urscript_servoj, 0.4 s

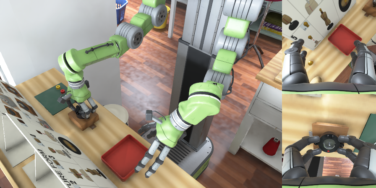R joints -6 1 62 39 44 -126 132, 559 -146 52, 1 0 -100, 15 -99 1, 42, tips 19 -29 131, 18 29 131, -18 29 131, -18 -28 131. L joints 18 -7 47 86 75 -128 80, 565 223 166, 47 -36 -81, -74 -66 -13, 126, tips 18 74 147, 18 -74 147, -18 -74 147, -18 74 147. Torso joints 754. Base. Camera 864 494 781, -52 -51 -68, -71 71 1
servoj([-0.1092, 0.0240, 1.0767, 0.6750, 0.7682, -2.1953, 2.3040]) # right
rq_move(170) # right
set_thumb([0.019, -0.029, 0.131]) # right
set_index([0.018, 0.029, 0.131]) # right
set_middle([-0.018, 0.029, 0.131]) # right
set_ring([-0.018, -0.028, 0.131]) # right
servoj([0.3066, -0.1194, 0.8254, 1.4996, 1.3113, -2.2272, 1.3934]) # left
rq_move(0) # left
set_thumb([0.018, 0.074, 0.147]) # left
set_index([0.018, -0.074, 0.147]) # left
set_middle([-0.018, -0.074, 0.147]) # left
set_ring([-0.018, 0.074, 0.147]) # left
set_torso([0.754])
set_base([0.000, 0.000, 0.0000])

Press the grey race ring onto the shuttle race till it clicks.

servoj([-0.1100, 0.0155, 1.0938, 0.6753, 0.7751, -2.2082, 2.3128]) # right
rq_move(201) # right
set_thumb([0.019, -0.023, 0.128]) # right
set_index([0.018, 0.021, 0.128]) # right
set_middle([-0.018, 0.021, 0.128]) # right
set_ring([-0.018, -0.022, 0.129]) # right
servoj([0.3077, -0.1228, 0.8278, 1.5027, 1.3138, -2.2293, 1.3948]) # left
